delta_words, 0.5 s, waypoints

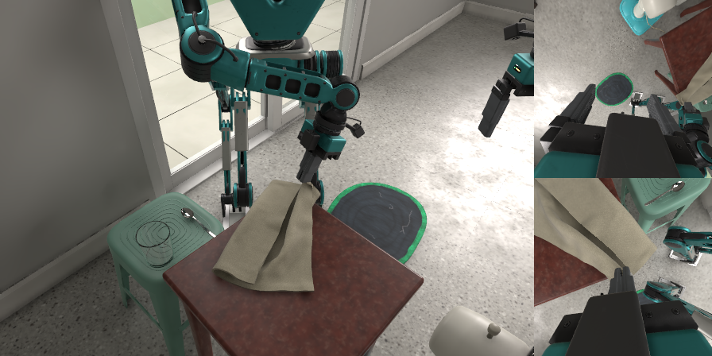R 90 586 643, -32 92 -21, -53 1 85, 2. L 432 371 535, 0 100 0, -100 0 -5, 94. Camera 1146, 0 68 73, 100 0 0

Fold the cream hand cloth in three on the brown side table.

R left 1 up 29 near 9 tipaway 1 cw 20 tipright 3 close 2
